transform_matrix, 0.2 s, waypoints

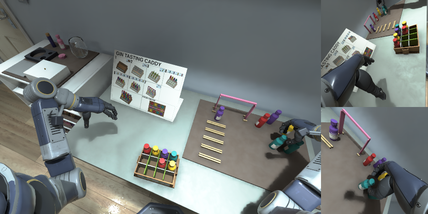R 489 -502 116, 0 0 -100, 100 -2 0, 38, tips 14 21 124, 23 73 125, 7 73 126, -10 40 66, -22 40 59. L 427 299 183, 0 0 -100, -50 87 0, 96, tips 15 12 123, 21 -106 124, 4 -106 125, -13 -107 122, -28 -104 102. Base. Camera 109 9 710, 63 8 -78, 12 -99 0
right matrix: 0.018 1.000 0.001 0.489 1.000 -0.018 0.002 -0.502 0.002 0.001 -1.000 0.116; gripper: 0.038; thumb: 0.014 0.021 0.124; index: 0.023 0.073 0.125; middle: 0.007 0.073 0.126; ring: -0.010 0.040 0.066; little: -0.022 0.040 0.059
left matrix: -0.867 -0.498 -0.002 0.427 -0.498 0.867 0.001 0.299 0.001 0.001 -1.000 0.183; gripper: 0.096; thumb: 0.015 0.012 0.123; index: 0.021 -0.106 0.124; middle: 0.004 -0.106 0.125; ring: -0.013 -0.107 0.122; little: -0.028 -0.104 0.102
base: 0.000 0.000 0.000

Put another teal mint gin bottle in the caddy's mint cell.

right matrix: 0.018 1.000 0.002 0.489 1.000 -0.018 0.000 -0.502 0.000 0.002 -1.000 0.107; gripper: 0.037; thumb: 0.015 0.020 0.124; index: 0.023 0.074 0.125; ring: -0.010 0.041 0.065
left matrix: -0.859 -0.512 -0.004 0.428 -0.512 0.859 -0.003 0.300 0.005 -0.001 -1.000 0.183
base: 0.001 0.000 0.000
